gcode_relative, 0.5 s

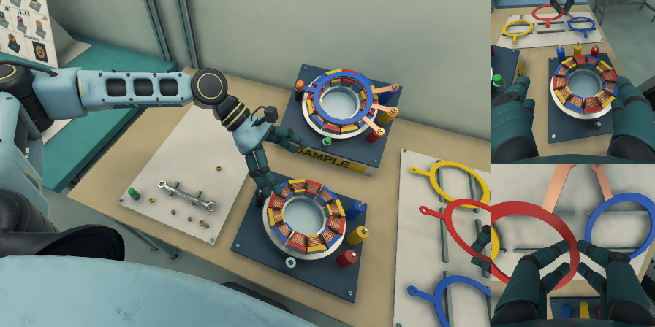R 383 -380 967, 0 0 -100, -100 1 0, 6, tips 19 -11 130, 19 12 131, -19 11 131, -19 -11 131. L 397 48 1030, -12 -81 -57, -99 15 0, 112, tips 18 66 131, 19 -66 131, -19 -66 131, -19 66 131. Base. Camera 119 25 1443, 51 21 -83, 38 -93 0

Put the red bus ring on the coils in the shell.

T1 G91 G1 X-14.6 Y55.0 Z21.5 A0.1 B-0.5 C0.0 S0.0
